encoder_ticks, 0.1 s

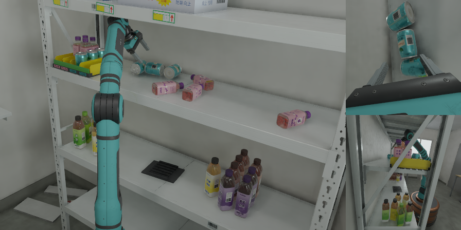R joints -26 6 61 -34 93 -67, 707 173 618, 50 -39 -78, -84 -2 -53, 86. Base. Camera -874 -625 1043, 85 33 -40, 38 -92 5
1754,2114,2741,1656,3102,1289,86,0,0,2048

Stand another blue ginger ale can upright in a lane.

1789,2141,2711,1731,3153,1253,86,0,0,2048
